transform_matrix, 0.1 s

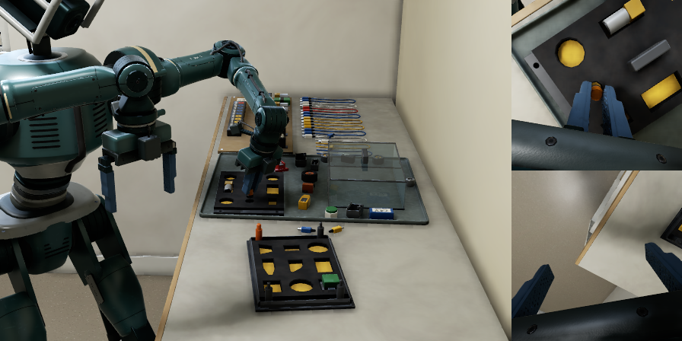R 465 -64 269, 0 0 -100, 0 100 0, 110. L 201 435 56, -35 -1 -94, 1 100 -1, 15. Base. Camera 1444 -708 772, -68 63 -37, 68 73 0
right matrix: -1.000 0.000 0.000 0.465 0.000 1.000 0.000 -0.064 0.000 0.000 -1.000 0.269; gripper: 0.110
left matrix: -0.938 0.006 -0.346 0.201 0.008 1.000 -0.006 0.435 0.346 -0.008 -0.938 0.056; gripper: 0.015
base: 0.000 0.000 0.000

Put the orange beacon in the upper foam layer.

right matrix: -1.000 0.000 0.000 0.465 0.000 1.000 0.001 -0.064 0.000 0.001 -1.000 0.269
left matrix: -0.939 0.006 -0.343 0.201 0.008 1.000 -0.005 0.435 0.343 -0.008 -0.939 0.046; gripper: 0.000
